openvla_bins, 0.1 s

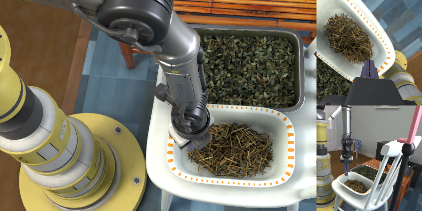R 73 83 977, 9 36 93, -80 58 -15, 1. Camera 1494, -9 -36 -93

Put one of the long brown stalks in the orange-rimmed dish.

129 130 128 128 128 128 1
